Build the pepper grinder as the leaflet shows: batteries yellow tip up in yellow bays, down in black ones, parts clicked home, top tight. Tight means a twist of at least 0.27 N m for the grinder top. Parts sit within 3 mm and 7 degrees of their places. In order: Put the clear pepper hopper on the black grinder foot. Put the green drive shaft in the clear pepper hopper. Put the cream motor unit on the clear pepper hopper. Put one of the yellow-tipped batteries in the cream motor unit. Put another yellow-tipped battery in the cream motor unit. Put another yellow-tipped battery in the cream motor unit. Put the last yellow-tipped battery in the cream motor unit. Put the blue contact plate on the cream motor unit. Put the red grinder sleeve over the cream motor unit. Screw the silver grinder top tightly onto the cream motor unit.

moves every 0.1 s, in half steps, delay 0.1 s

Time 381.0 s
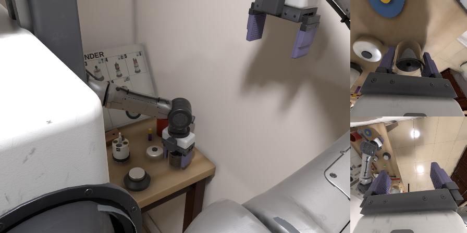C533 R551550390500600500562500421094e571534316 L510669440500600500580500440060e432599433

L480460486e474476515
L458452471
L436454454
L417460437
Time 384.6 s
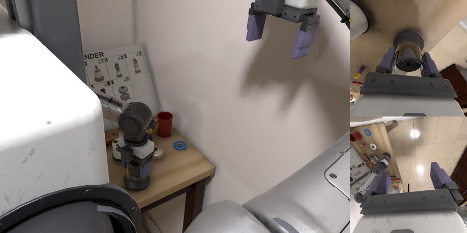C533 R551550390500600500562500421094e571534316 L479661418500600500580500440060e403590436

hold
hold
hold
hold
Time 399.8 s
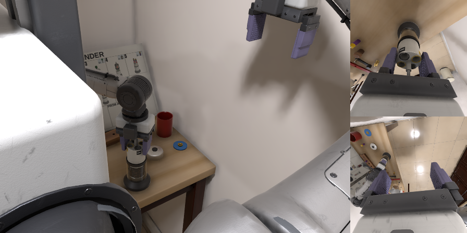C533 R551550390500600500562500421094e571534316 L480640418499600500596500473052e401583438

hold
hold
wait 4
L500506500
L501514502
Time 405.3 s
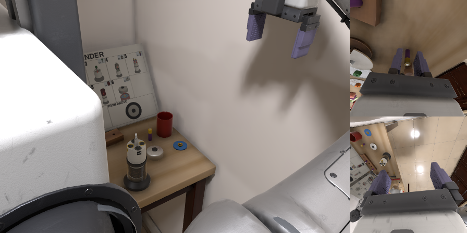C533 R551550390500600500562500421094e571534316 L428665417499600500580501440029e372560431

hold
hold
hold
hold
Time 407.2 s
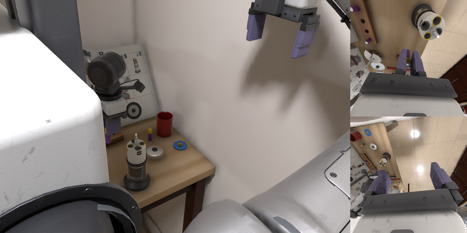C533 R551550390500600500562500421094e571534316 L465624419499600501554501416013e386566438

L587454509500518500500
L570480505500514500500
L543518503500508500500
L519548501500506500500
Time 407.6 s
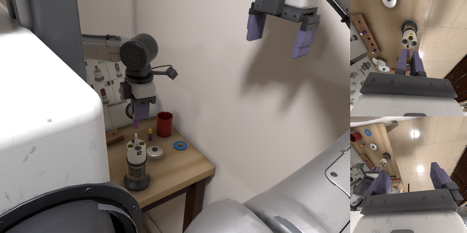C533 R551550390501600500562500421094e571534316 L485615421499600500541501409013e407576442

L502556499
L499548498
L500526500
L500508500
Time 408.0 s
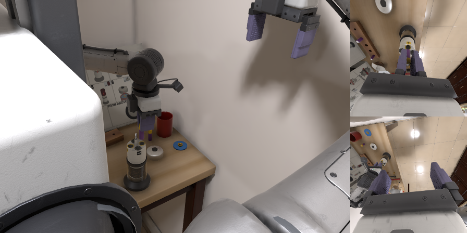C533 R551550390500600500562500421094e571534316 L486626421499600500539501408013e407579441

L500500500
hold
hold
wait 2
L500514500
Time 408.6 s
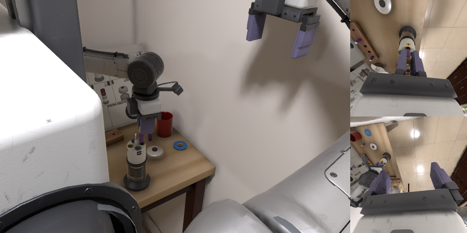C533 R551550390500600500562500421094e571534316 L486626421499600500539501408013e407579441

L502524499
L502520499
hold
L500500500
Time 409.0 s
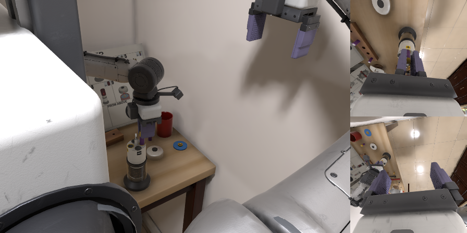C533 R551550390500600500562500421094e571534316 L486630421499600500539501408013e407581441

hold
hold
L500516500
L499532498
L499532498
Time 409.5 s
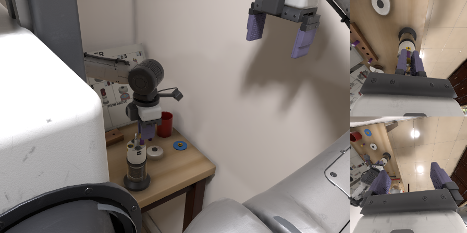C533 R551550390500600500562500421094e571534316 L486632421499600501539501408013e407581441

L500518500
L499508503
hold
L500500500
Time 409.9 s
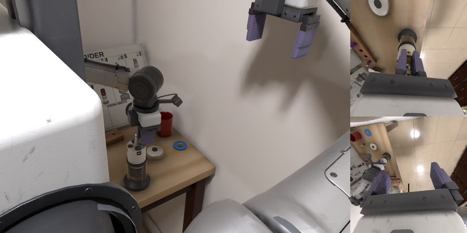C533 R551550390500600500562500421094e571534316 L486635421499600500539501408013e407583440

hold
L500500500500500500514
L500500500500500500510
hold
hold
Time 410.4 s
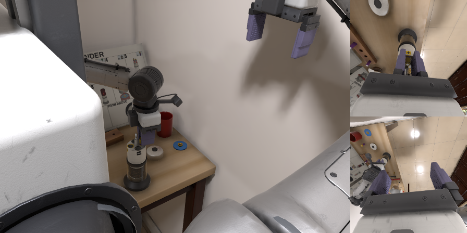C533 R551550390500600500562500421094e571534316 L486635421499600501539501408021e407583440

L500494500
L500474500
L500456504e499476510
L500466523
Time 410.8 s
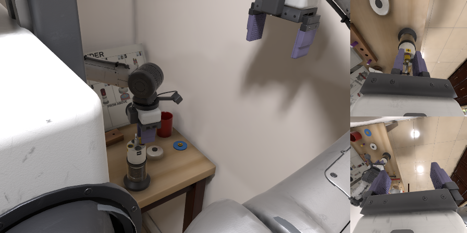C533 R551550390500600500562500421094e571534316 L486630421499600501539501408023e407581441

L497488546499500498506
L492516574
L489540597
L490556606
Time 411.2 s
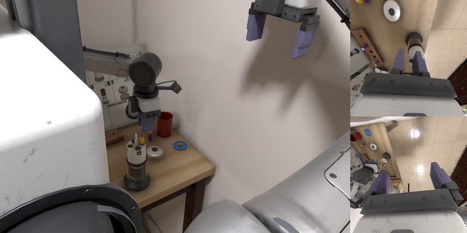C533 R551550390500600500562500421094e571534316 L485631433500600500539500408028e404578441

L491564603
L492570602
L493572599
L495570591
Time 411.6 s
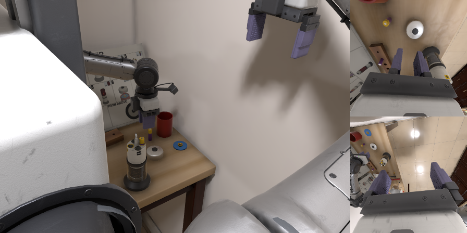C533 R551550390500600500562500421094e571534316 L484645456500600499539500408029e405580441

L493566576
L496554553
L499540533
L502524515
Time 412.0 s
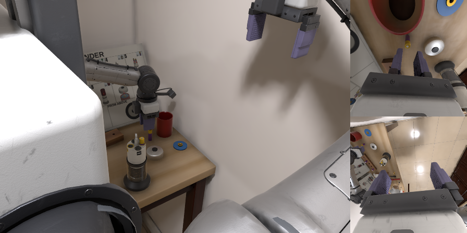C533 R551550390501600500562500421094e571534316 L483659471500600500539500408029e412587439

hold
hold
hold
hold
L498512497
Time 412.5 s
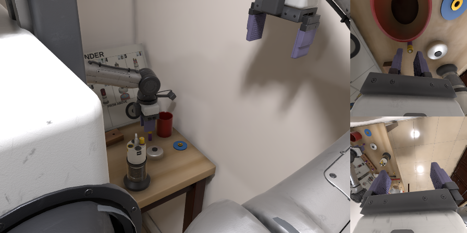C533 R551550390500600500562500421094e571534316 L483660471500600500539500408029e413587439

L497522495501500502500
L497520495
L499512498
L500510500
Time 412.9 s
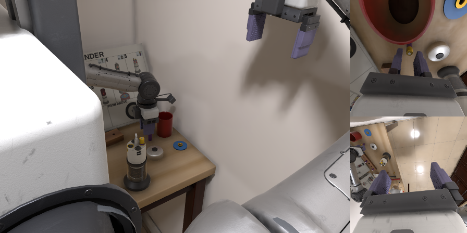C533 R551550390500600500562500421094e571534316 L482663470499600500539501408029e413589439

L500512500
hold
hold
hold
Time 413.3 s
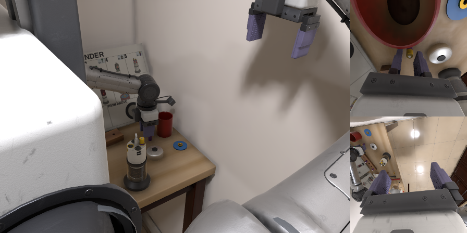C533 R551550390500600500562500421094e571534316 L482665470499600500539501408029e414589438

L500500500500500500471
hold
hold
hold
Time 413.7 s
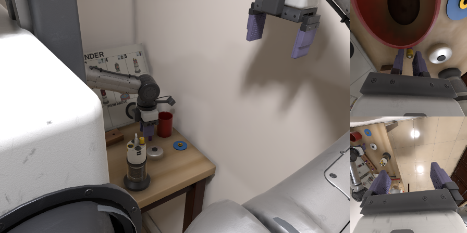C533 R551550390500600500562500421094e571534316 L482665470499600501539501408019e414589438

hold
hold
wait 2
L499474491
L499446478
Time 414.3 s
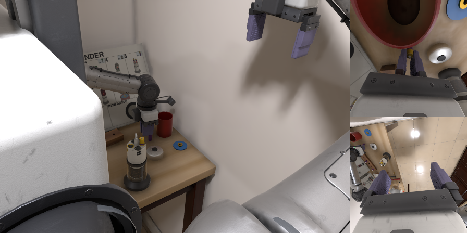C533 R551550390500600500562500421094e571534316 L482665470499600501539501408013e414589438

L492424458e458456511
L486412436
L485406423
L485406416
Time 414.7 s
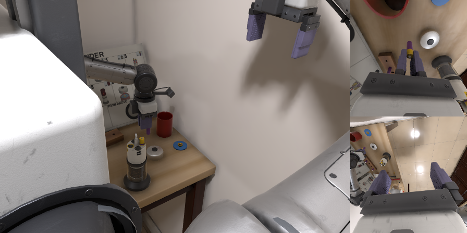C533 R551550390500600500562500421094e571534316 L481650462499600501539501408013e405581440

L484408410
L482412406
L484416401
L485422400
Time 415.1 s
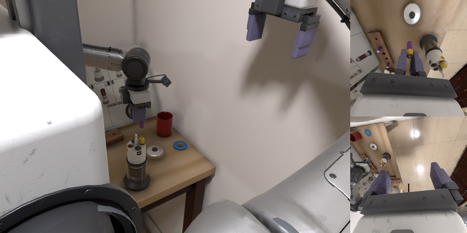C533 R551550390500600500562500421094e571534316 L477630442500600501539501408013e396573440

L485438402
L485460411
L489494430
L491524449
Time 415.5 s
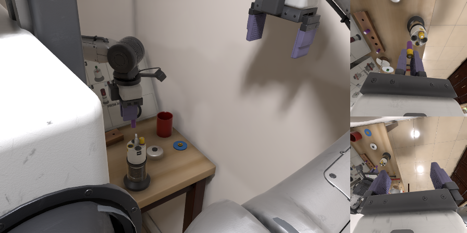C533 R551550390500600500562500421094e571534316 L473617422499600501539501408013e394569441

L495542473
L498546489
L502528499
L500510500
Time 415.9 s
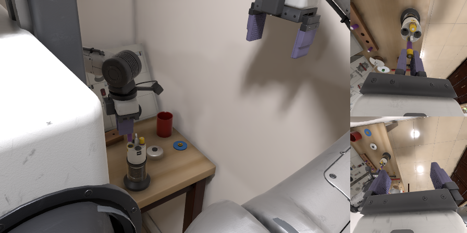C533 R551550390500600500562500421094e571534316 L472625415499600500539501408013e395574440

hold
hold
hold
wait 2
L503514501
